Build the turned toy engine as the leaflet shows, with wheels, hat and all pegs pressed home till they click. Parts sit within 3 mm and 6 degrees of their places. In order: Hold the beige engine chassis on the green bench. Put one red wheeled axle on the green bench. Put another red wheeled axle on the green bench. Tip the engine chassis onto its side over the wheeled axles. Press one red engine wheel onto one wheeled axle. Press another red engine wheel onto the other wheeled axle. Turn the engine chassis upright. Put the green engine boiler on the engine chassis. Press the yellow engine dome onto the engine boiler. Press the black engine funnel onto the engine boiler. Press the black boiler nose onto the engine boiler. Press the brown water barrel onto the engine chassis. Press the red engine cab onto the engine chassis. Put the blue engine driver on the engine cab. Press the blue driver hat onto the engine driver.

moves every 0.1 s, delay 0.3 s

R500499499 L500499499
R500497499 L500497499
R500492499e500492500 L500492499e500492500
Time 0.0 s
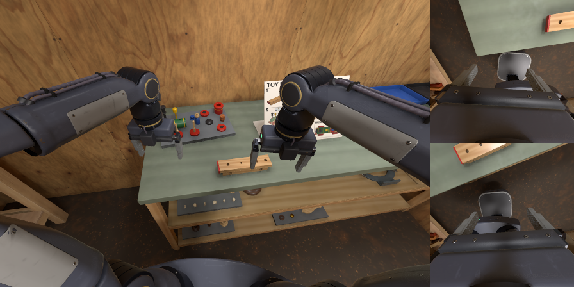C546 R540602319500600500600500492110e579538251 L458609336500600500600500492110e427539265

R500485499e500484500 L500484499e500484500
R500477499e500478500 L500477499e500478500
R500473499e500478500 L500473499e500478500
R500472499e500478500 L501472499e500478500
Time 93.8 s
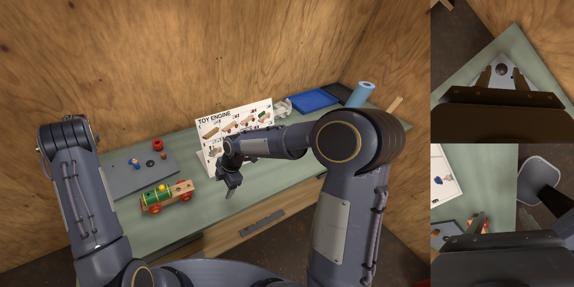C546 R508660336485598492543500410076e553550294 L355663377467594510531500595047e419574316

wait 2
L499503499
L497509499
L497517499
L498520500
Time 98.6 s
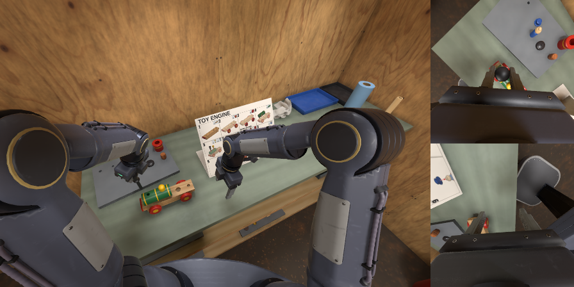C546 R507660337485598492543500410076e553551295 L428642337467594512534500594030e448536270

hold
hold
hold
hold
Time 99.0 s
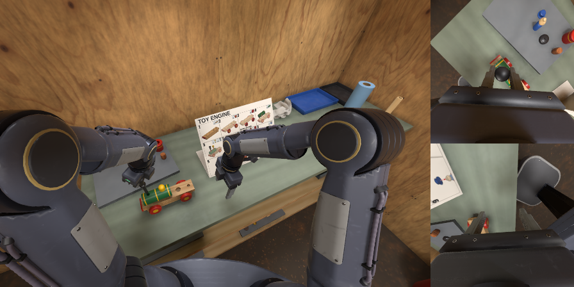C546 R507660337484598492543500410076e553550294 L430646336467594512534500594030e451536273

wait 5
L500500499
hold
hold
hold
L501502499
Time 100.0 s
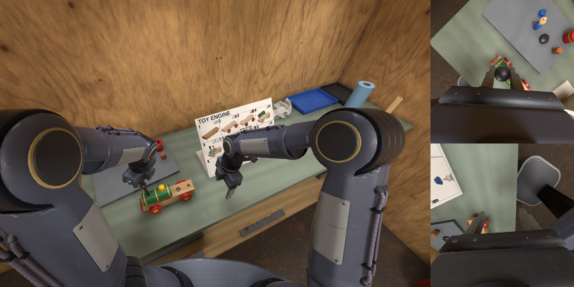C546 R507660337484598492543500410076e553550294 L430647336467594512534500594030e451536273

L501505499
L501508499
L501508499
L501507499
L501504499
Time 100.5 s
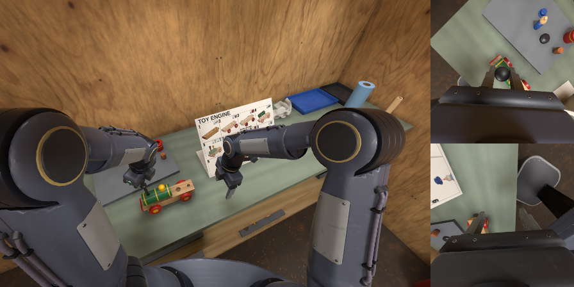C546 R507660337484598492543500410076e553550295 L431648336467594512534500594030e452537274

L501502499
hold
hold
hold
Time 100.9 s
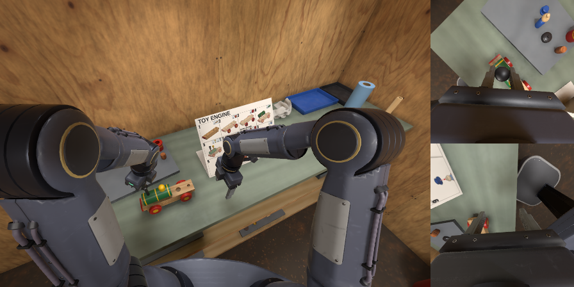C546 R507660337484598492543500410076e553550294 L431651336467594512534500594030e454537277

L500503499
L500508499
L500514499
L501518499
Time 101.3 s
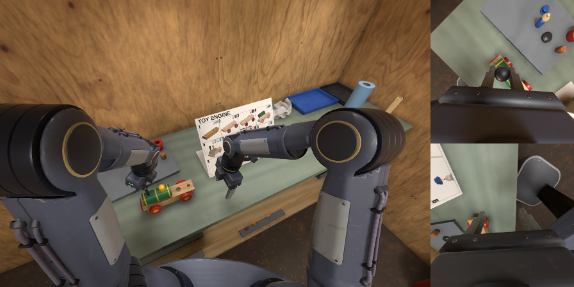C546 R507660337484598492543500410076e553550294 L431652336467594512534500594030e454538277

L501517498
L501513498
L501507498
hold
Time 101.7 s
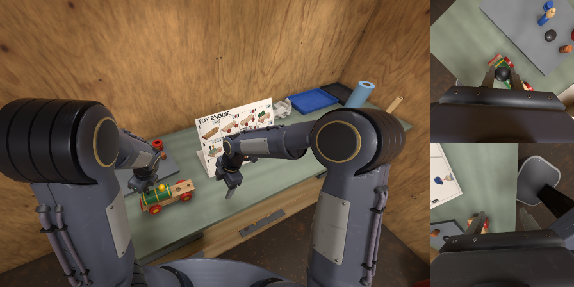C546 R507660337484598492543500410076e553550294 L431658336467594512534500594030e457539282

hold
hold
hold
L500501499
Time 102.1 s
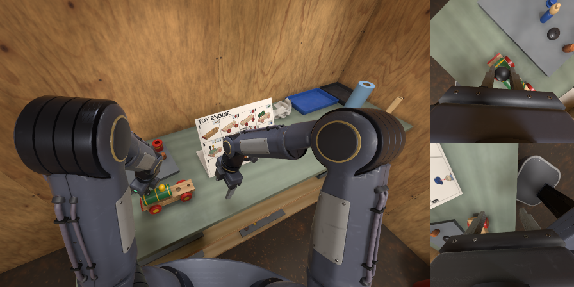C546 R507660337484598492543500410076e553550294 L431661336467594512534500594030e460541285

L500504500
L500505499
L501504499
L501503499
hold
L500499499
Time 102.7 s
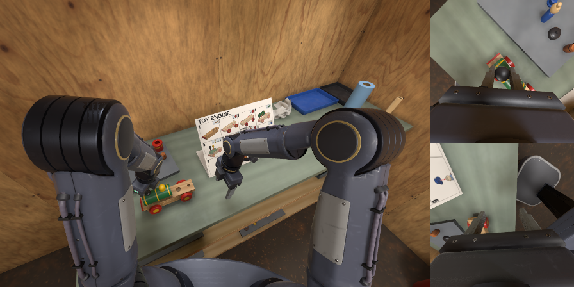C546 R507660337484598492543500410076e553550294 L431663336467594512534500594030e461542287

hold
hold
L500501499
L500503499
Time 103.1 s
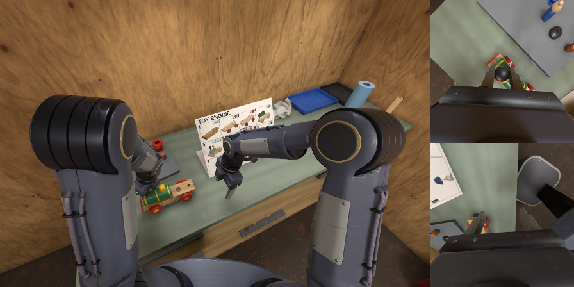C546 R507660337484598492543500410076e553550294 L431663336467594512534500594030e461542288

L500504499
L500505499
L501505499
L501506499
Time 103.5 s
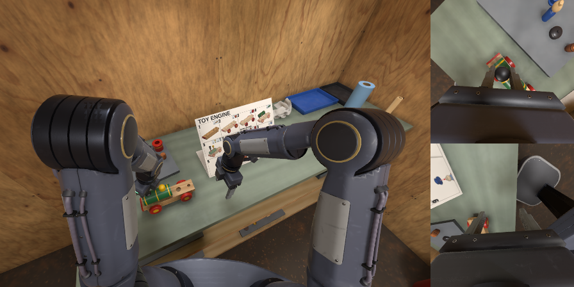C546 R507660337484598492543500410076e553550294 L431664336467594512534500594030e461542288

hold
hold
L500503499
L500500499
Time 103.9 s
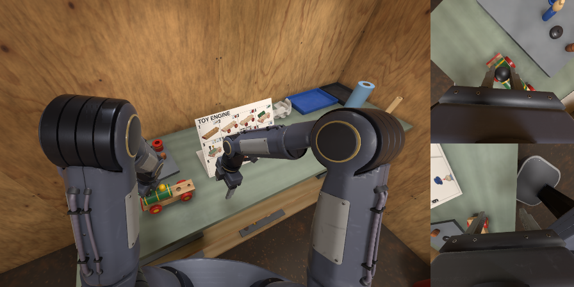C546 R507660337484598492543500410076e553551295 L431665336467594512534500594030e461543290

L499496499
L499493499
hold
L500496499
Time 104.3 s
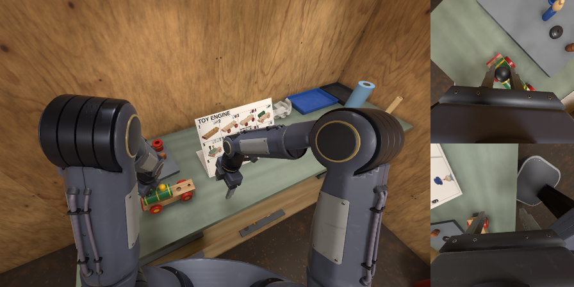C546 R507660337484598492543500410076e553551295 L431664336467594512534500594030e461543289

hold
hold
hold
L501499499
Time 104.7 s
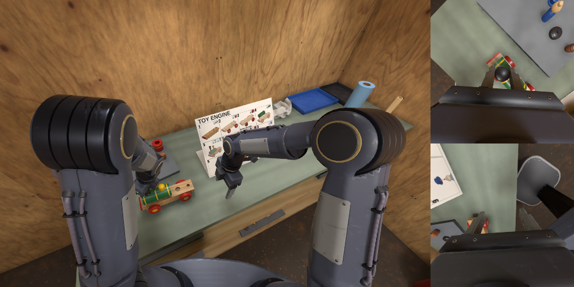C546 R507660337484598492543500410076e553550294 L431663336467594511534501594030e461542288

L501500498
L501502498
L501502499500500500518
L500501499
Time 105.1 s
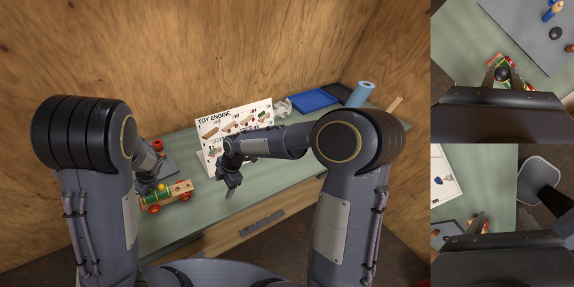C546 R507660337484598492543500410076e553550294 L431663336467594511534501594030e461542288

hold
hold
hold
hold
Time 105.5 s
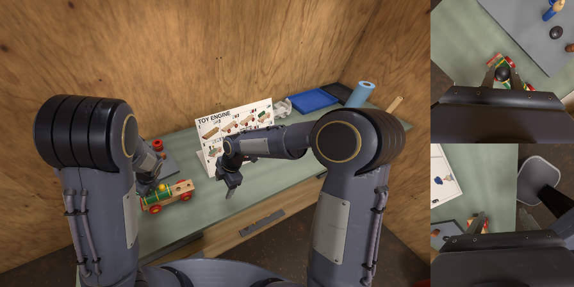C546 R507660337484598492543500410076e553550294 L431664336468594512534500594041e461543289

hold
hold
L501494499
L501488499
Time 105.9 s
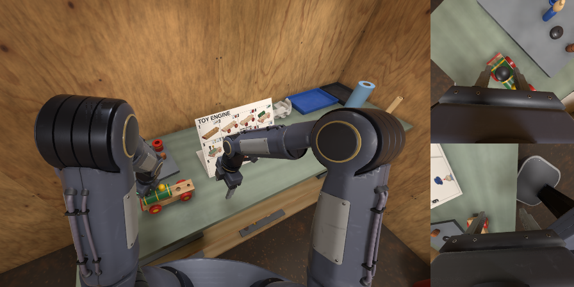C546 R507660337484598492543500410076e553550294 L431664336468594512534500594048e461543289

L501480499
L500475501500500500510
L498476508
L495484517
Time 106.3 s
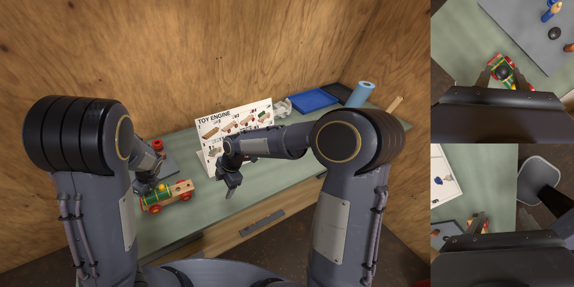C546 R507660337484598492543500410076e553550294 L431661336467594511534500594048e460541287

L492497529
L489509538500499500500
L488518544
L488521546501499500500
